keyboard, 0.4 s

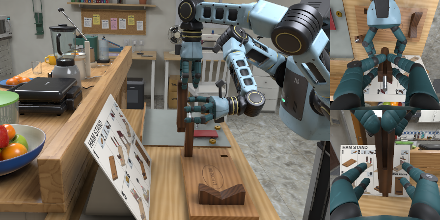R 79 321 959, -99 10 -9, -9 0 100, 70, tips 19 -44 131, 19 42 132, -19 42 132, -19 -42 132. L 84 235 959, 1 100 0, 5 0 -100, 0, tips 19 11 127, 19 -5 126, -19 -20 131, -19 21 131. Base. Camera 573, 1 32 95, 100 -3 0

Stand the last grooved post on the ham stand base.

R> d57 f3 w35 l6 z14 L> x1 thumb 0 -2 0 index 0 2 0 middle 0 2 -1 ring 0 -2 -1
